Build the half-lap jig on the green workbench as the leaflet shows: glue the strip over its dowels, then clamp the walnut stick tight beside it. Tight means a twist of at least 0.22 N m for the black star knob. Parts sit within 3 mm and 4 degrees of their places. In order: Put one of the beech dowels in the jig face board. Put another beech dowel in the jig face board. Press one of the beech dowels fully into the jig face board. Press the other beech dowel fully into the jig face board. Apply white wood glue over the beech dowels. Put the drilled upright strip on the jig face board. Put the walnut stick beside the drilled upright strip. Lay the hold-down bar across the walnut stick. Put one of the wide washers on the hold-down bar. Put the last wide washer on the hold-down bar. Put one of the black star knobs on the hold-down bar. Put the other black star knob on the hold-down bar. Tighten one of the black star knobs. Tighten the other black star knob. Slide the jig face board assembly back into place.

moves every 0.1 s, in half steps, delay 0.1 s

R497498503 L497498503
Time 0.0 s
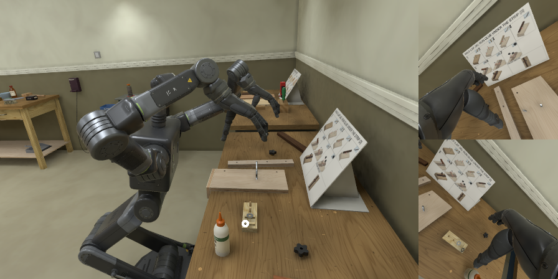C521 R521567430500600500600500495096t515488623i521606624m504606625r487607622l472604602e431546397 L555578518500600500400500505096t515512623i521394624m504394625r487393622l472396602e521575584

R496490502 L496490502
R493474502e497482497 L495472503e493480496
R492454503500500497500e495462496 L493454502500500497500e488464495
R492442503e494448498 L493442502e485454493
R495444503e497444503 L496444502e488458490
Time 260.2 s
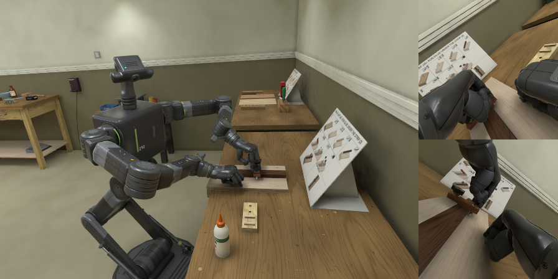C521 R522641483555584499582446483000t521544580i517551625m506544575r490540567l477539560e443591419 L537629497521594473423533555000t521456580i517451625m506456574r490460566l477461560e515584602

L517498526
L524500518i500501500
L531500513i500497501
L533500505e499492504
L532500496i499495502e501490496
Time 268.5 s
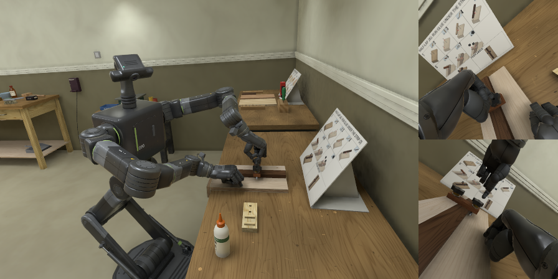C521 R522641483555584499582446483000t521544580i517551625m506544575r490540567l477539560e443591419 L543622495500600500402500520000t521456580i518453624m506456574r490460566l477461560e518569579

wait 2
L500498500
hold
Lt500499502i499496501m500500501
Lt499502517i499482504m500499511
Lt496519538i500463504m499487533l501500500
Lt495542541i504452501m499456547
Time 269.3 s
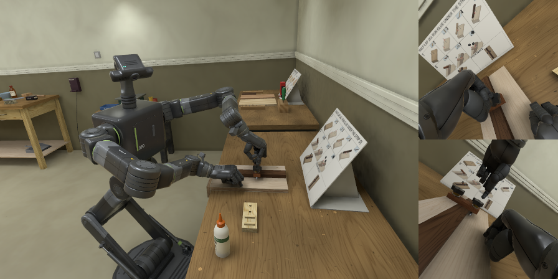C521 R522641483555584499582446483000t521544580i517551625m506544575r490540567l477539560e443591419 L543622495500600500402500520000t520459599i517438628m506455588r490460566l478461559e518569580

Lt495552525i505462498m501443538
Lt498536507i506478497m501452517l501500500
Lt499518498i504487496m501475501
Lt500507498m500491499
Ri499501500
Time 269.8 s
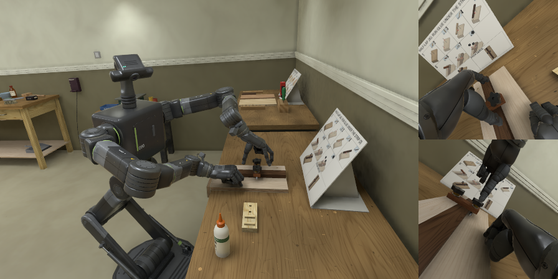C521 R522641483555584499582446483000t521544580i517551625m506544575r490540567l477539560e443591419 L543622495500600500402500520096t516509624i523399626m506396625r490460566l479461560e518569580

hold
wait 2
L500502500t500490502i500502500m500505500
L500506500t500484502i500507500m500511500
Lt499484501i500508499m500512500
Lt499489500m500512500
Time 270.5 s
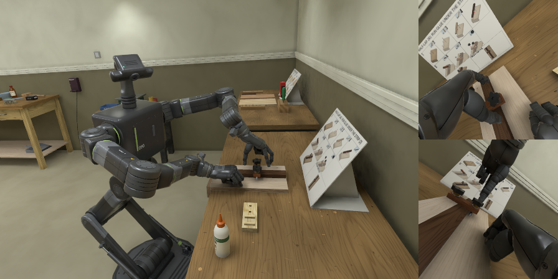C521 R522641483555584499582446483000t521544580i517551625m506544575r490540567l477539560e443591419 L543623495500600500402500520078t515498625i523407627m506404625r490460566l479461560e518569580

L498498499t500491499i500506499m500512500
Ri499502500 Lt500489500i500511500m500512500
Lt500494500i500512500m500512500
Lt500496500i500510500m500505500
Lt500498500m500504500
